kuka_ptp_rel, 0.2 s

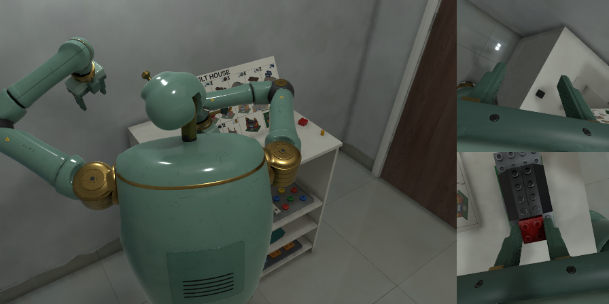R joints 119 22 -96 115 -134 137 110, 454 -127 103, 2 -39 -92, -94 -33 12, 31. L joints 137 58 -75 116 147 -132 150, 507 268 318, 43 0 -90, 61 -74 29, 73. Torso joints 145. Base. Camera -614 73 926, 77 -17 -61, -21 -98 2

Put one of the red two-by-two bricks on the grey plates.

R: PTP_REL {A1 -2.02, A2 3.19, A3 2.72, A4 3.36, A5 -1.11, A6 -2.42, A7 2.45}
R: GRIP(0.4)
